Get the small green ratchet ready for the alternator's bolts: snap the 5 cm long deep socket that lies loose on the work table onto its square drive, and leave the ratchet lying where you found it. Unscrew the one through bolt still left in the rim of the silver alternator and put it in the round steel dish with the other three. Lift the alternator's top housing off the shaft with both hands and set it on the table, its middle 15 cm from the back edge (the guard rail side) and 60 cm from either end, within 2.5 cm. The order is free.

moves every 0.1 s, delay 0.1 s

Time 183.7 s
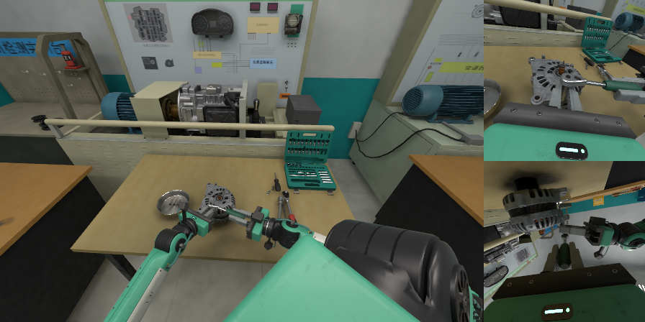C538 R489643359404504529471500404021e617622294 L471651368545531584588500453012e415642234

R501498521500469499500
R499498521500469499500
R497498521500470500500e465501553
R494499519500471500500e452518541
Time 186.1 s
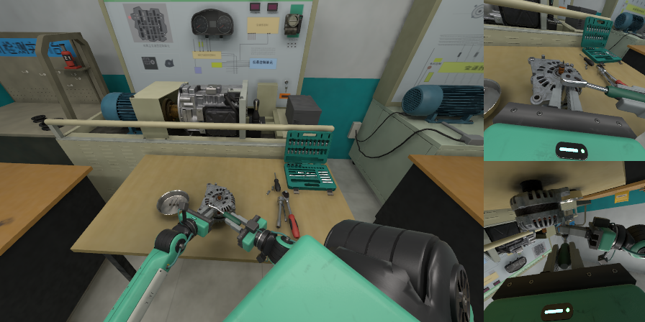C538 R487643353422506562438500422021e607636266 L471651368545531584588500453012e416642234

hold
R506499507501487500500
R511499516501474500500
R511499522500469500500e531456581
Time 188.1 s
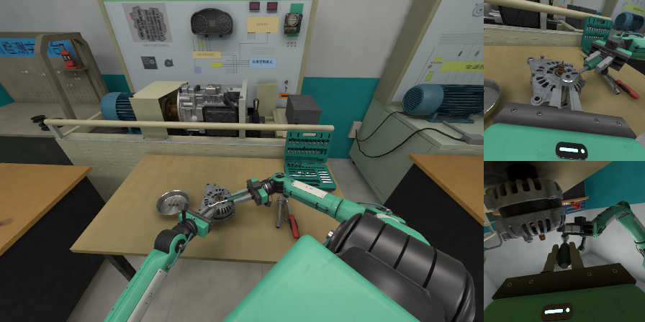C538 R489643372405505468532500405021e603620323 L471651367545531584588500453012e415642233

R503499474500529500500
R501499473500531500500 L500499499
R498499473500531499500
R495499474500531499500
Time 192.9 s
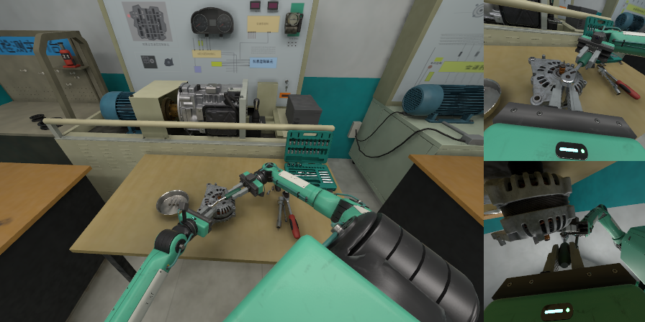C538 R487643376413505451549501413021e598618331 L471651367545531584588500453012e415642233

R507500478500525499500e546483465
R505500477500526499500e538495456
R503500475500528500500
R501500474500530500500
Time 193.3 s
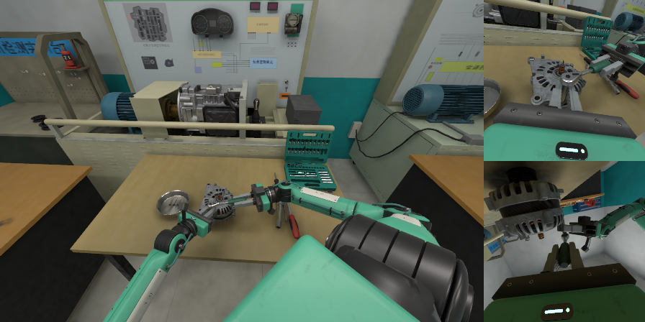C538 R490643367401505490510500400021e616615312 L471651367545531584588500452012e415642233

R498499474500531500500 L500499499
R496499474500531500500
R493499475500532500500
R490499476500531500500
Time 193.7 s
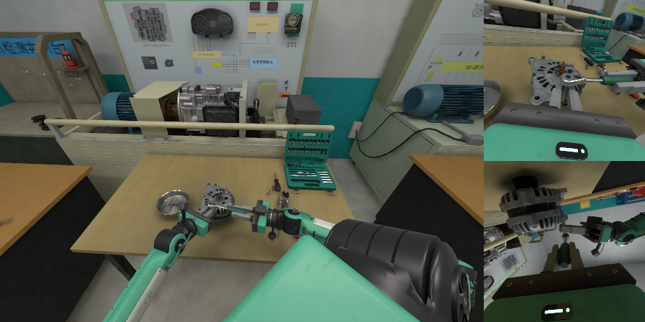C538 R489643358405505532468500405021e618623290 L471651368545531584588500452012e415642234

R493498483500523500500
R497498492500510500500 L500499499
hold
R502499500
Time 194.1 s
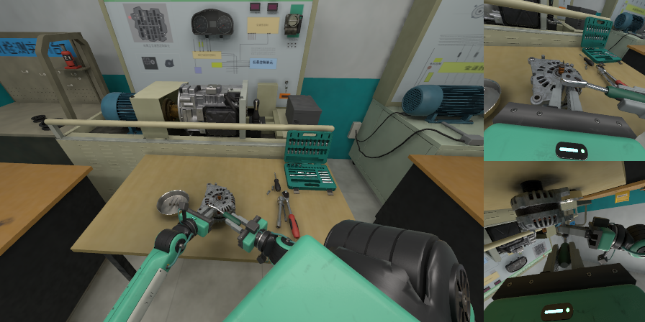C538 R487643352422506562438500422021e608636267 L471651368545531584588500453012e416642234

L500499499500500500508
hold
hold
L497500493499500500500
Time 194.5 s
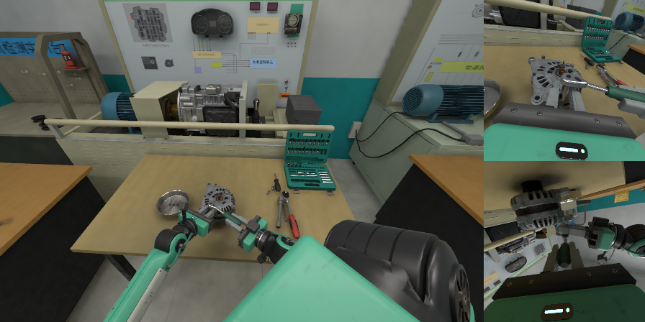C538 R487643352421505561439499421021e608635266 L471651368545531584588500453020e415642234

L493501484498499500497
L492504482496499502508
L494509487492499504497
L497513493489498505500
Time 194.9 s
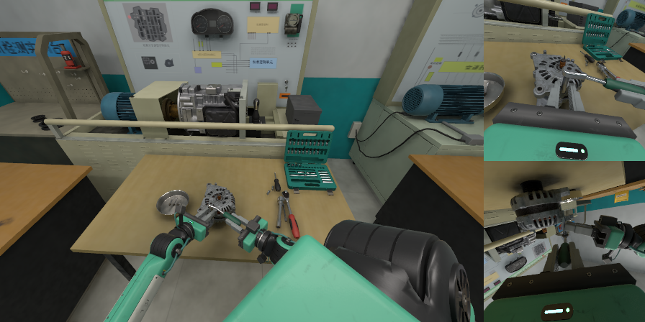C538 R487643352421505561439499421021e608635266 L469652363544534583588499453018e414644230

L500515496487498507500
L500516496486498507500
L499516496486498507500
L499516496486498507500
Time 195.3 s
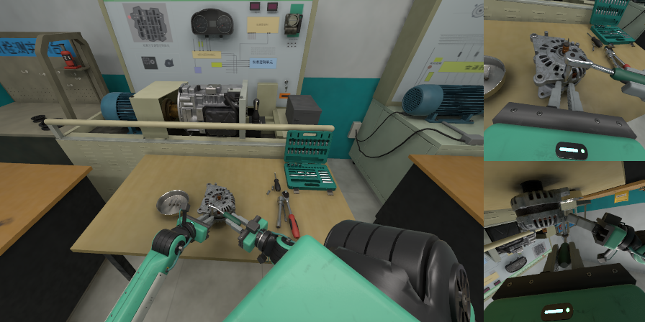C538 R487643352421506561439499421021e608635266 L468659361538553576590499456014e417644232

L499515497487498507500
L500512499491498505500
L502509502495499502500
L502505503498500501500
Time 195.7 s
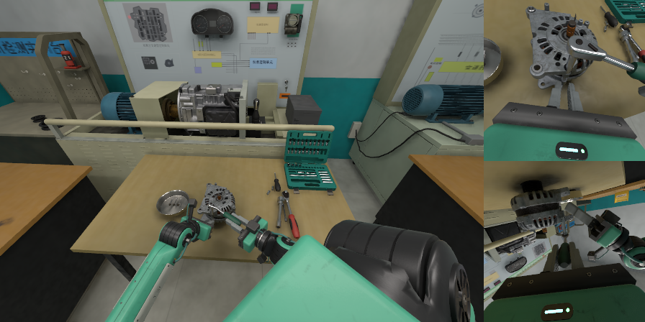C538 R487643352421506561439499421021e608635266 L468666360530569566591500459014e419641238

L501501501
hold
hold
L501499501
L502499504
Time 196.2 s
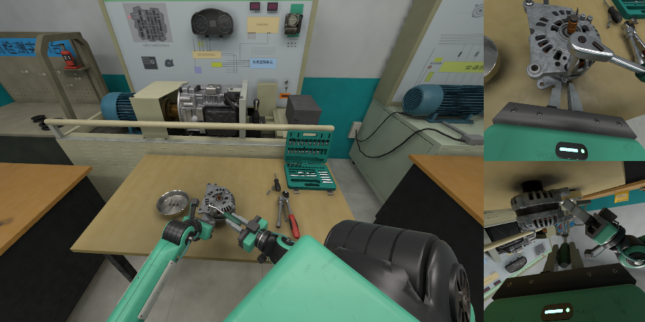C538 R487643352421506561439499421021e608635266 L468667361529571564591500459014e420641239

L502499505
L501500504
hold
hold
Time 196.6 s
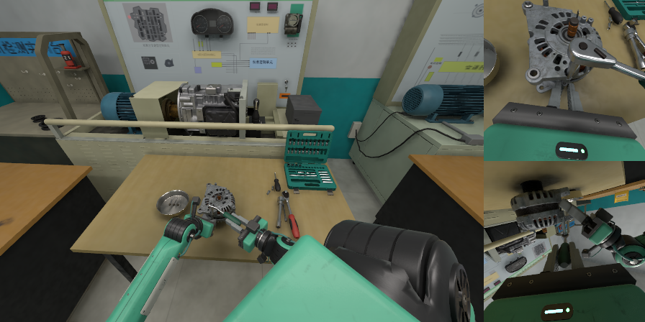C538 R487643352421506561439499421021e608635266 L469668363529571564591500459014e421640241

L500499499500500500497
hold
L501499499500500500497
hold
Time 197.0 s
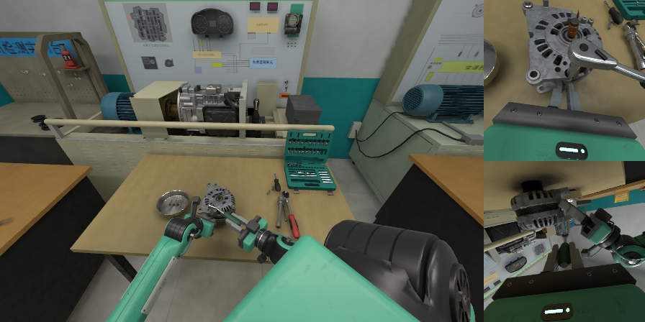C538 R487643352421506561439499421021e608635266 L469668364529571564591500459009e421640241

L500499499500500500497
hold
hold
hold
L500498499500500500497
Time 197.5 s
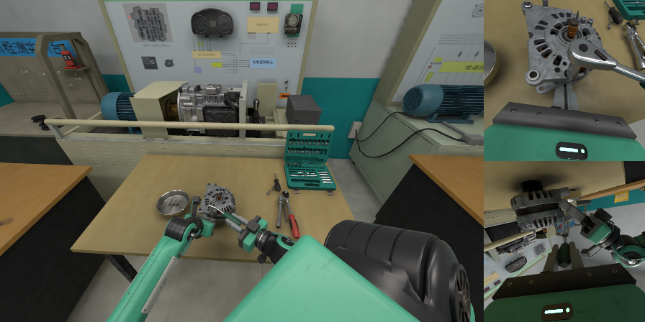C538 R487643352421505561439499421021e608635266 L469668364529571564591500459004e421640241

L500497499
L500496499
L500495499501500500507
hold
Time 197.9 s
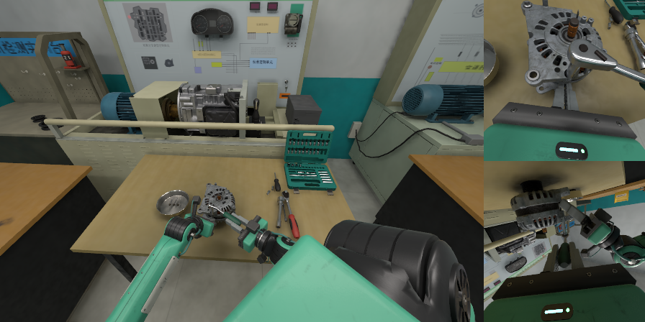C538 R487643352421505561439499421021e608635266 L469668364529571564591500459003e421640242

hold
L500495498
hold
hold
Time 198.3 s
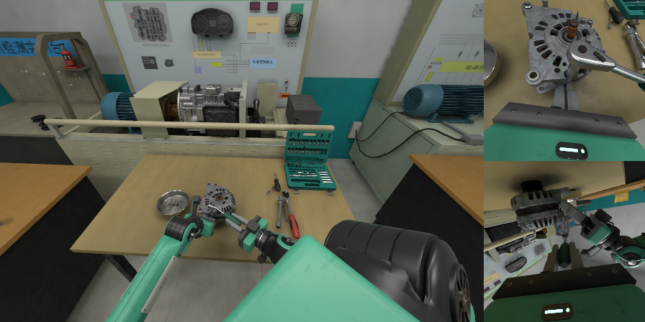C538 R487643352421505561439499421021e608635266 L469667363529571564591500459004e421640241

L500498498
L500499499501500499514
L500499498501500499512
L500500498
hold
L499500497
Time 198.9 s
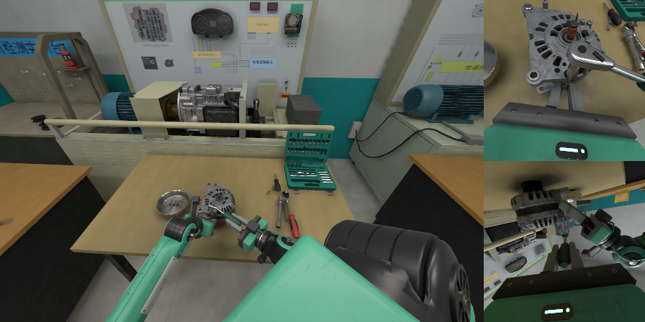C538 R487643352421506561439499421021e608635266 L469667364530570565591499459015e421640241

L497496488501500500500
L495492479504500498500
L496484474510501496500
L500478475513501494500
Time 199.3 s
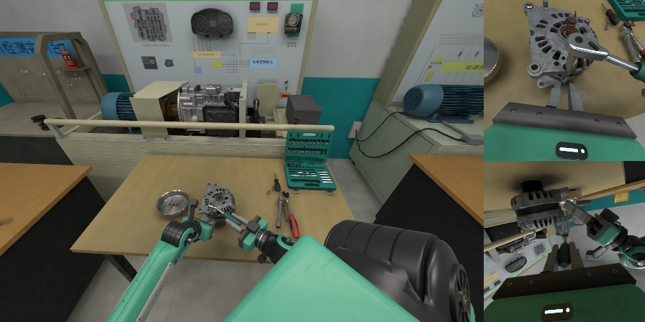C538 R487643352421505561439499421021e608635266 L467665358531567568591499459015e417644232

L502484485509501496500
hold
L501499500
hold
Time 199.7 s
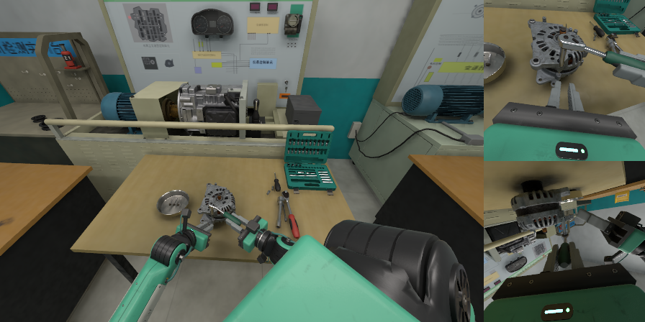C538 R487643352421506561439499421021e608635267 L468660353535558574591500458015e416646227

hold
L499504504497500501503
L499510510494499503500
L499514516491499504495
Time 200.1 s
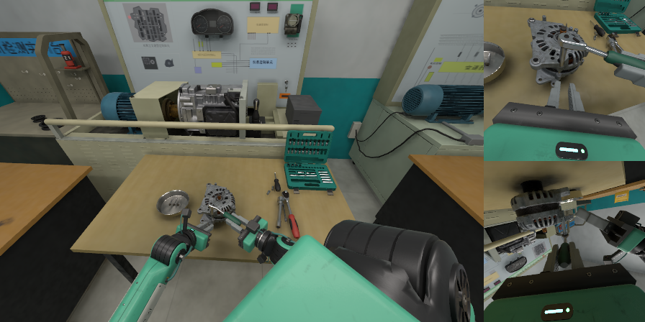C538 R487643352421506561439500421021e608635267 L468661354534559573591499458018e416645228

L499516518489499505500
L501510514493499503500
L503504509497499501500
L503501506
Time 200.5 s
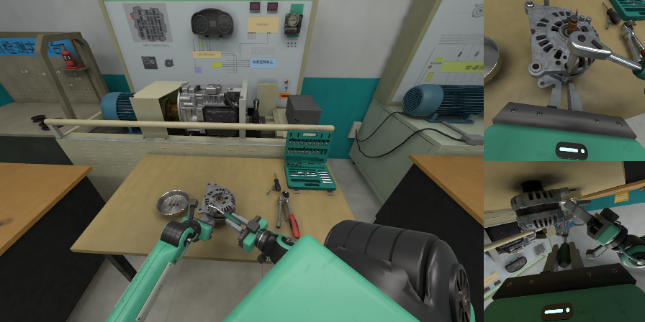C538 R487643352421505561439499421021e608635266 L468667361530570565591499459013e420641239

L502499505
L501499502
hold
hold
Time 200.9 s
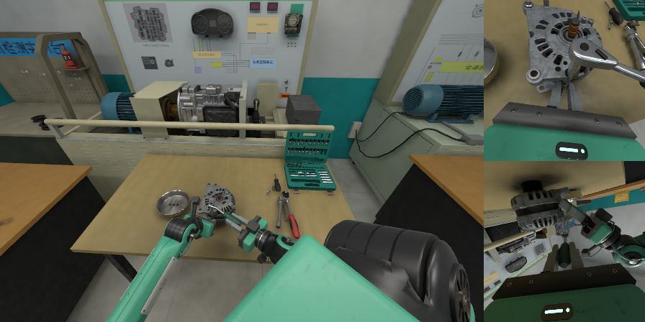C538 R487643352421506561439499421021e608635266 L469668364529571565591499460013e421640241

L500499499500500500495
hold
L500499499500500500497
hold
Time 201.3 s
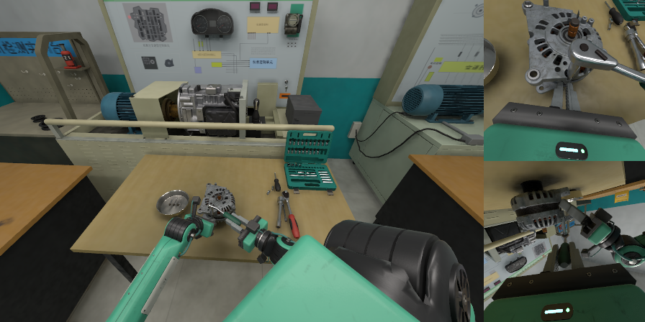C538 R487643352421506561439499421021e608635266 L469668364529571564591499460004e421640241

hold
hold
L500499499501500500497
hold
hold
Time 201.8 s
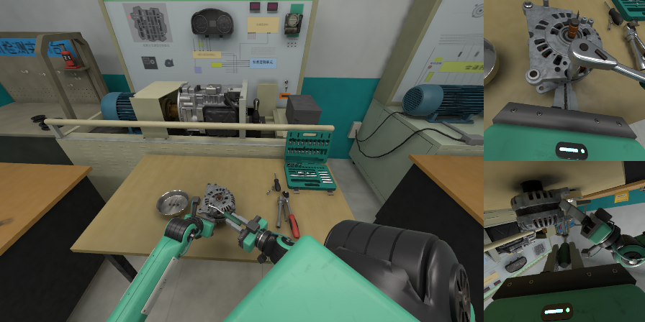C538 R487643352421506561439499421021e608635266 L469668364529570565591499460003e421640241

R506499508501487500500 L500499499500500500504
R511499517501473500500
R511500523500467500500e529458580
R508499523499468500500
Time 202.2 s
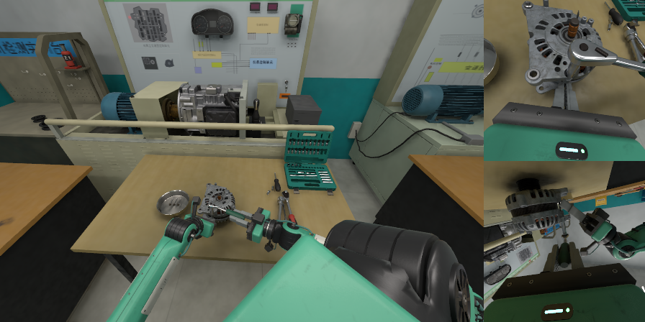C538 R490643358405504532468500405021e617623289 L469668363529571565591500460003e420640241

R504498522500468499500
R501498522500468499500
R499498522500469500500e473493559 L500499499500500500500
R497498521500470500500e460513545
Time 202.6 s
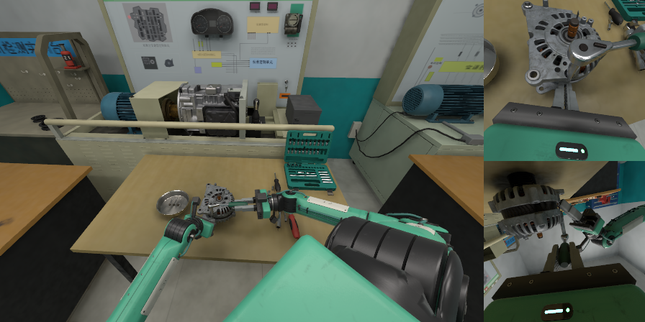C538 R491643367401505489511500401021e616614313 L469668363529570565591499459003e420640241

R493498519500470500500e448525538
R490498517500470500500e436528536
R488498515500471500500e427525534
R486498513500471500500e421515536
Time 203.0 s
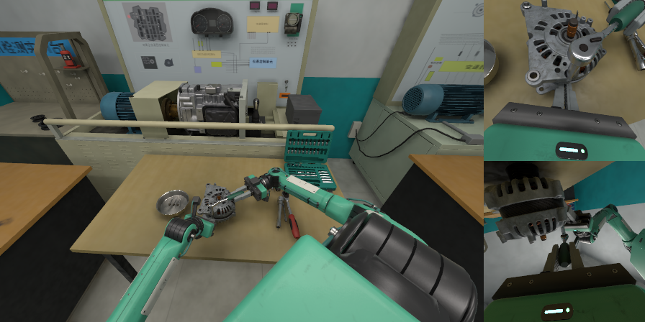C538 R488643376416505446554500416021e594622331 L469668363529571565591499459003e421640240

Re456504522
R502499492500507500500e518498492
R512500481500523500500e557499466
R513500477500527500500e561500455
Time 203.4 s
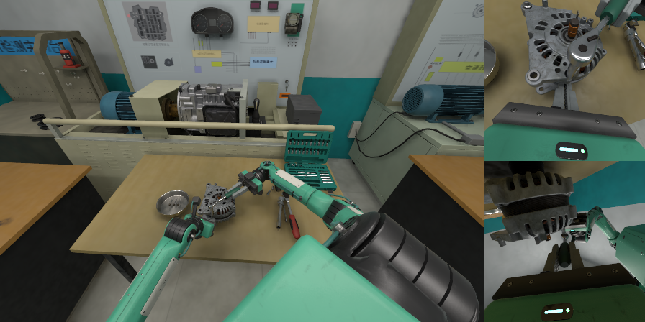C538 R487643378420505440560500420021e581625337 L469668363529571565591500459003e421640240

R510500477500527499500e553499452
R507500477500528499500e548495449
R505499475500529500500e541496444
R503499473500530500500e531502439
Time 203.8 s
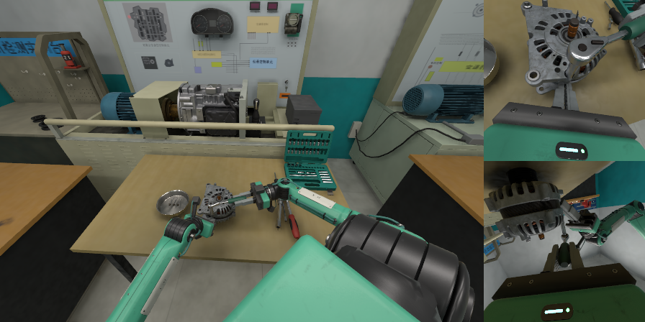C538 R490643370402505480520500402021e605624316 L469668363529571565591500459003e420640241

R501499472500531500500
R497500473500532500500
R495499474500532500500 L500499499
R492499475500532499500
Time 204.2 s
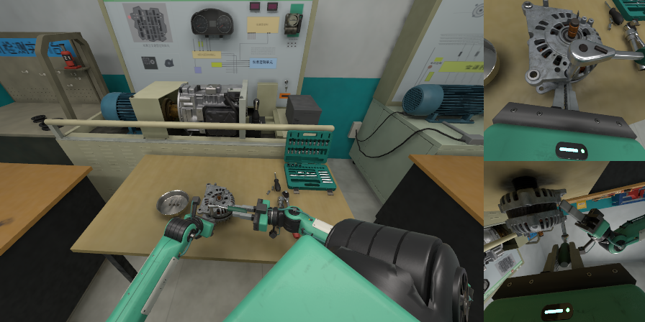C538 R490643358406505534466500406021e614628283 L469668364529571565591500460003e420640241

R490498478500530499500
R497498492500510500500
R507499510500484500500
R511500521500469500500
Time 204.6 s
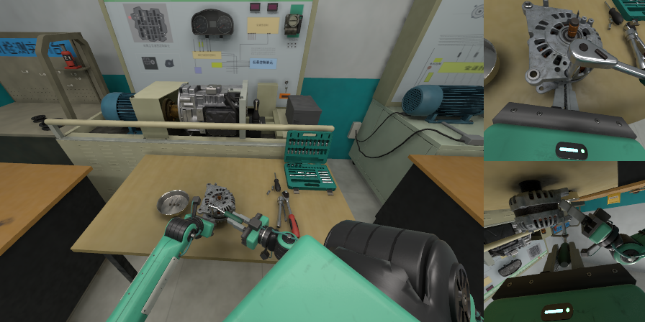C538 R488643354415505552448500415021e613631274 L469668364529570565591500459003e421640242

R510499523500467500500e503489551
R505498523500468500500
R501498522500468500500
R498498523500469499500 L500499499
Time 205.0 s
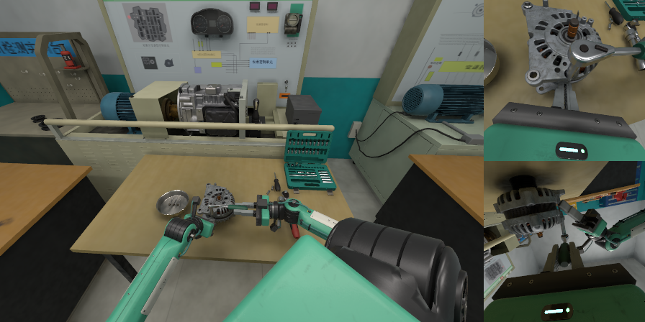C538 R491643364400505504496500400021e613626294 L469668363529571565591500460003e420640241

R496498523500469499500e465499564
R493498520500470500500e455503557
R491498517500471500500e447505552
R489498515500472500500e441504548
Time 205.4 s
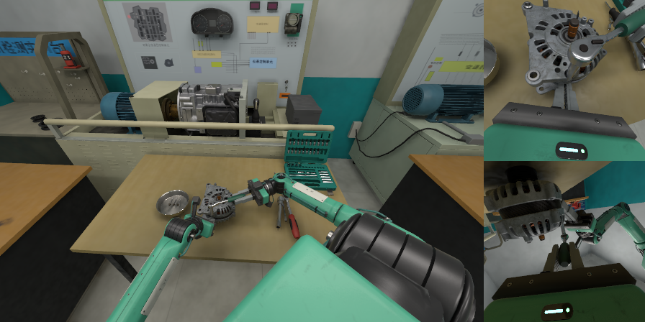C538 R489643374409505458542500409021e599625322 L469668363529571565591500460003e421640240

R487498513500472500500e433503544
R489498508500479500500e444502531
R498498495500500500500e501497502
R509499484500519500500e551494475
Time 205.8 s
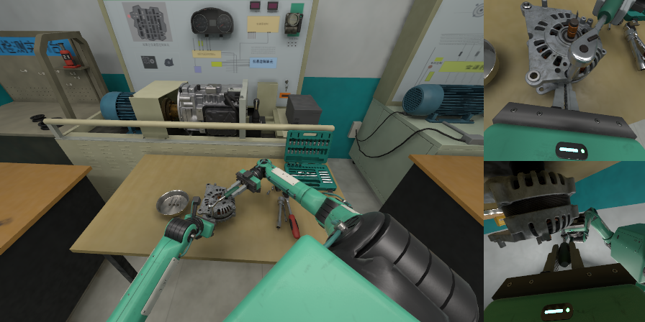C538 R485643380428505431569500428021e575626339 L469668363529571565591499459003e421640240

R514501478500527500500e565495459
R511500478500528500500e557494456
R508500477500528500500e551493452 L499499499500500500500
R506500475500529499500
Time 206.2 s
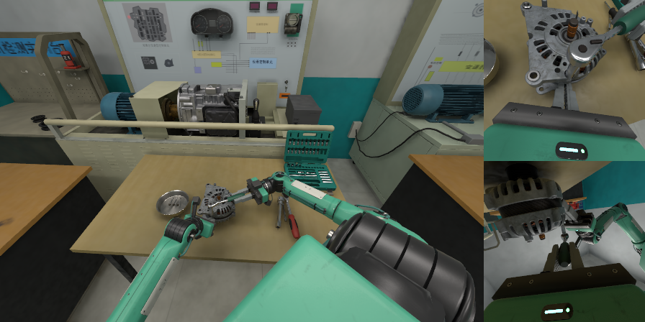C538 R490643371404505471529501404021e604622319 L469668363529571564591500459003e420640241

R504500474500530499500
R501500473500531500500
R498500473500532500500
R495500474500532500500
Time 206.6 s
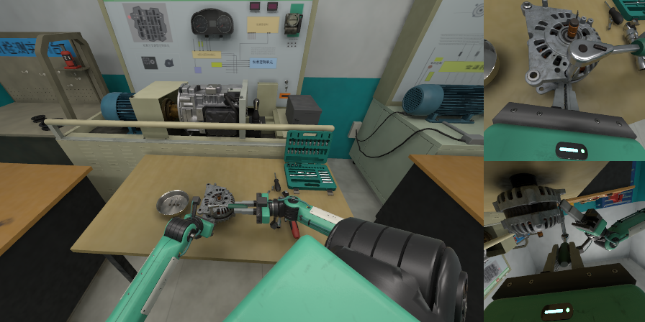C538 R491643361402505518482500402021e615625292 L468668364529571564591500459003e420640241

R492499475500532500500
R490499476500532500500
R494499487
R504499505500491500500
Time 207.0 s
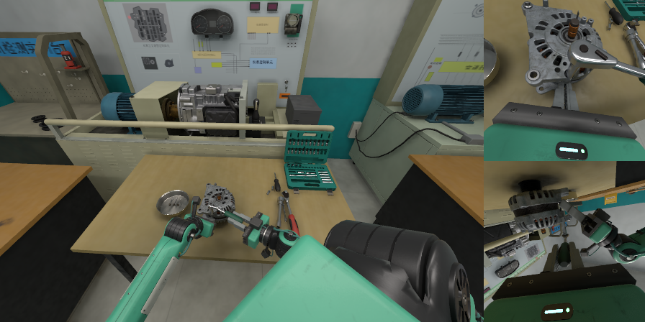C538 R488643353418505556444500417021e612631274 L469668364529571565591500459003e421640241

R510499519500472500500e519479550
R510499524500467500500e511481559
R506499523500468499500e500485562
R502498523500469499500e491486567
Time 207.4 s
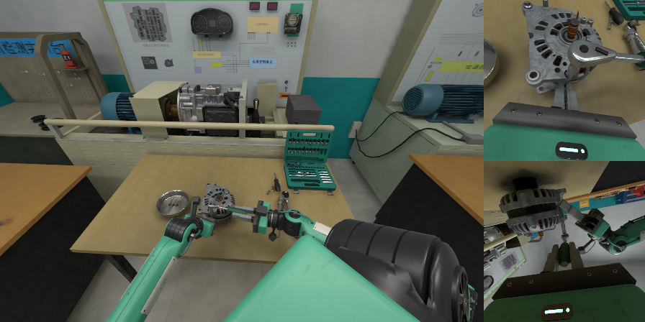C538 R491643362401504514486500401021e615625294 L468668363529571565591500460003e420640241

R499498522499469499500e481490567
R496498522500470499500
R494498520500470500500e460501559
R492498518500471500500e449509549
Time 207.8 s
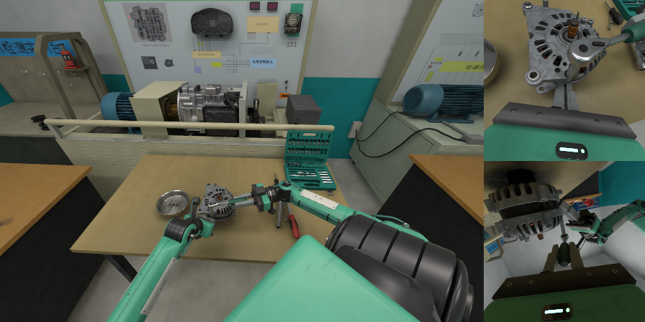C538 R490643371404505472528500404021e607622315 L469668363529571565591500459003e420640240

R489498516500472499500e442508546
R487499514500472500500e436504545
R487499511500474500500e432504538
R495498500500492500500e479500511
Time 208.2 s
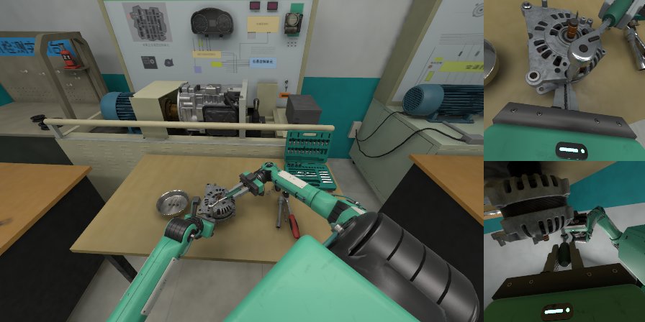C538 R486643379424505435565500424021e583624336 L469667363529571565591500459003e421640240

R506499487500515500500e543490484
R514500478500527500500e572482470
R512500477500527499500e564482465
R508500478500526499500
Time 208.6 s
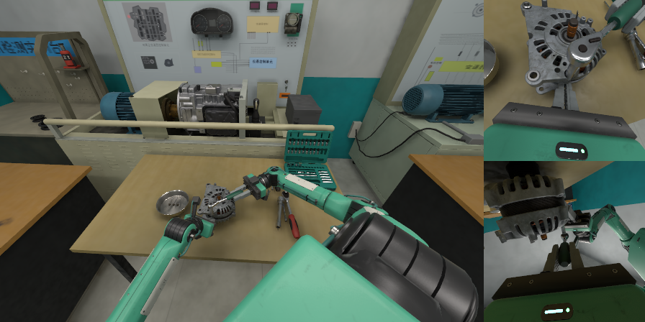C538 R488643375411505454546500411021e593620333 L469667363529571564591500459003e420640241

R505500477500528500500
R504500476500529500500e538495450
R502500474500530499500e529502445
R500500473500531499500e519512438
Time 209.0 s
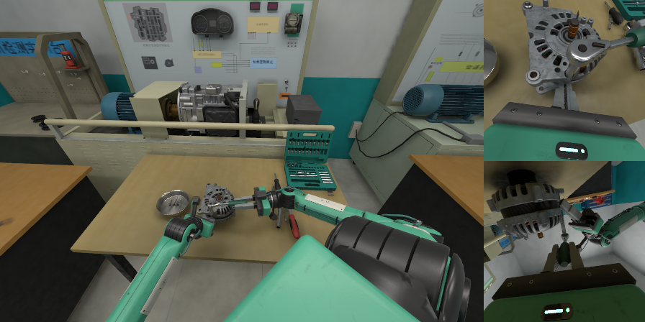C538 R491643366400505495505500400021e613617313 L469668363529571564591500459003e420640241

R497500473500532500500
R494499475500532500500
R491499476500532500500
R490499479500529500500
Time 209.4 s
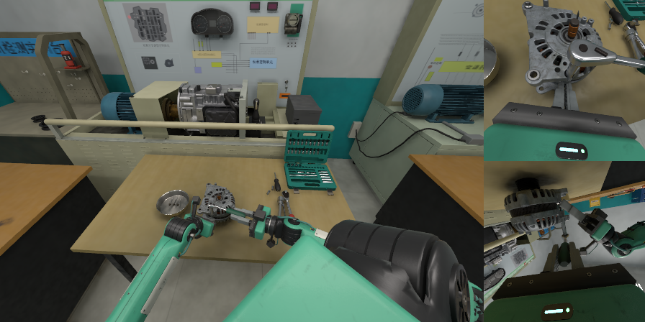C538 R489643356410505543457500410021e617625285 L469667364529571565591500459003e420640241

R494498487500517500500
hold
hold
hold
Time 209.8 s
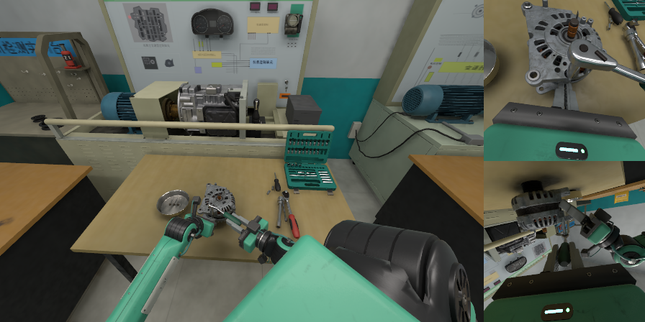C538 R488643352421506561439500421021e609634267 L469667364529571565591500459003e421640241

hold
hold
hold
R499498499
hold
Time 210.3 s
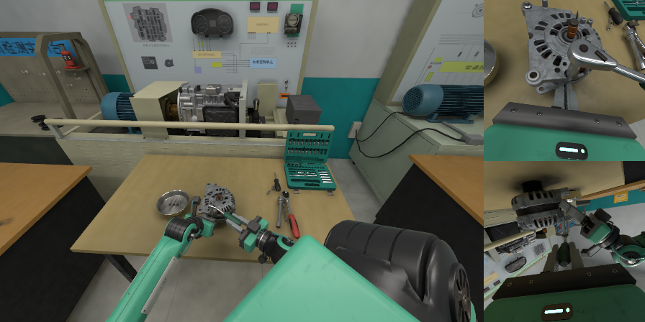C538 R488643352421505561439500421021e609634267 L469667364529571565591500459003e421640241

R500498499501501500500
hold
hold
R503498505500492500500
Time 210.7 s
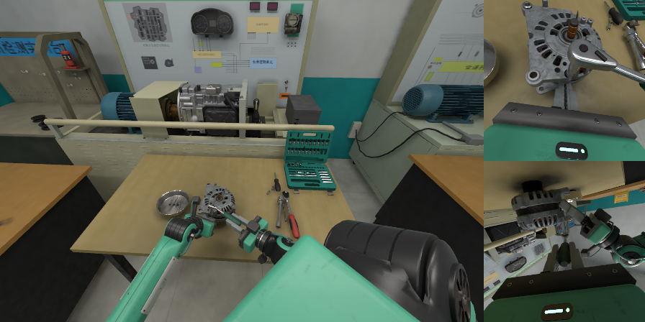C538 R487643352421506561439500421021e609634267 L469667364529571565591500459003e421640241

R509499514500479500500
R511499521500470501500
R510499523500467501500e514470567
R505498523500468500500e501475568
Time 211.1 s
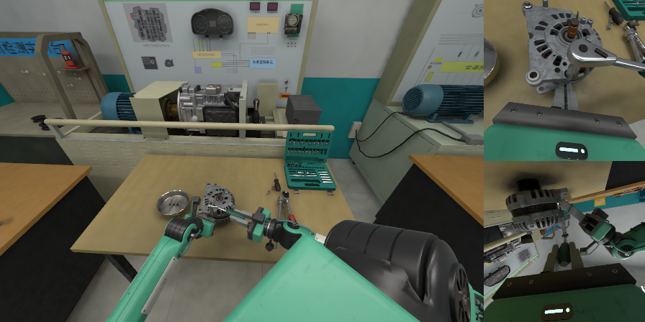C538 R490643358405505531469499405021e618621293 L469667363529571565591500460003e420640241

R502498523500468500500e489480568
R499498523500469500500e479486566
R497498521500470500500e468499556
R495498519500471500500e456514543
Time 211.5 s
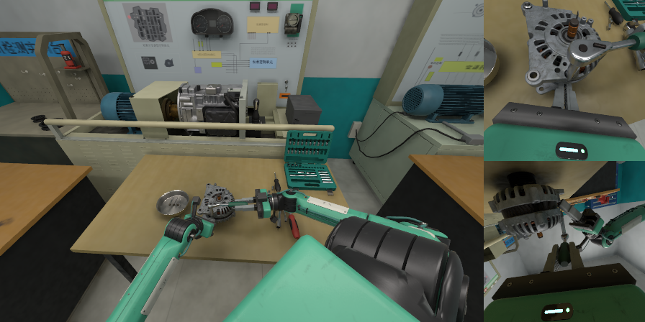C538 R491643367401505488512500401021e613616315 L469668363529571565591500459003e420640241

R492498517500472500500e445524536
R490498516500472500500e435526534
R487499514500472500500e430517536
R486499512500474500500e430506536
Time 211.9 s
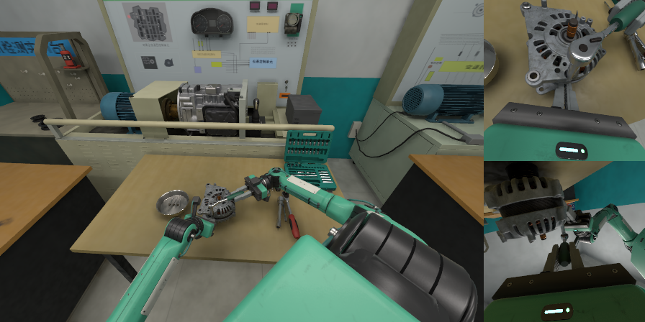C538 R488643376415505447553500415021e591624332 L469667363529571565591500459003e420640240

R494498501500491500500e478498514
R506499487500514500500e537497482
R514500478500526500500 L501499498
R512500477500527500500
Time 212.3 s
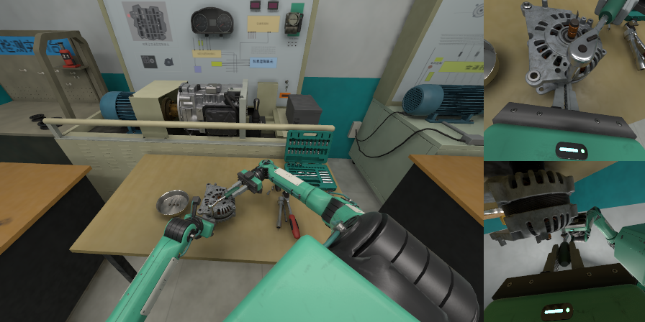C538 R487642378421505439562500421021e584624336 L469667363530571564591499459003e421640240

R508500477500527500500 L499499499
R507500476500528499500 L499499499
R505500474500530499500e536503438
R503500472500531500500
